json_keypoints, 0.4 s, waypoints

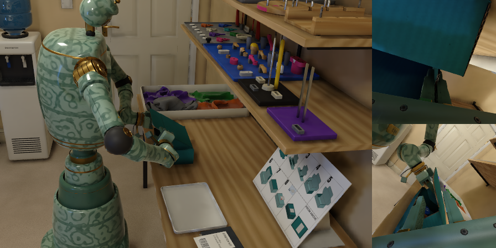R 334 -158 920, -1 100 -4, 53 4 85, 34. L 406 94 844, 97 2 -23, -4 99 -11, 2. Base. Camera 116 -1636 1689, 20 88 -43, 98 -20 4
{"right": {"points": [334.7, -277.6, 924.6, 319.9, -158.6, 897.2, 348.2, -156.7, 942.7]}, "left": {"points": [288.8, 91.7, 871.1, 405.3, 104.6, 842.9, 406.2, 82.7, 845.2]}, "base": [0.0, 0.0, 0.000]}

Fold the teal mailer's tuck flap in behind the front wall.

{"right": {"points": [347.0, -269.6, 916.8, 324.9, -149.5, 902.6, 356.6, -150.6, 945.9]}, "left": {"points": [289.4, 91.6, 870.0, 405.2, 104.1, 839.2, 406.1, 83.9, 841.2]}, "base": [0.0, 0.1, 0.000]}
